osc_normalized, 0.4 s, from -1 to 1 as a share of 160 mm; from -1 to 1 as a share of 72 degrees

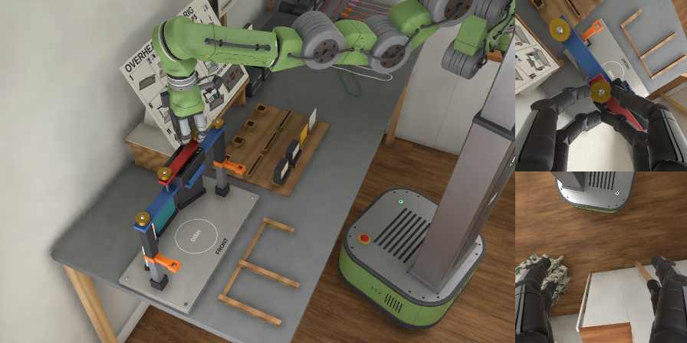R 84 -367 70, 0 0 -100, 98 17 0, 126, tips 18 -74 147, 18 74 147, -18 74 147, -18 -74 147. L 358 731 323, 0 0 -100, -94 35 0, 22, tips 18 18 146, 18 -20 146, -18 -6 142, -18 6 142. Base. Camera -344 1253 1133, 46 -50 -73, -73 -69 0

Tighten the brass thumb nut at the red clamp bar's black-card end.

[0.000, 0.000, 0.000, 0.000, 0.000, 0.000, -1.00, 0.000, 0.000, 0.000, 0.000, 0.000, 0.000, 0.000, 0.000, 0.000, 0.000, 0.000, 0.000, 0.058, -0.079, -0.006, 0.000, 0.000, -0.673, 0.88, 0.000, 0.000, 0.000, 0.000, 0.000, 0.000, 0.000, 0.000, 0.000, 0.000, 0.000, 0.000, 0.000, 0.000, 0.000]
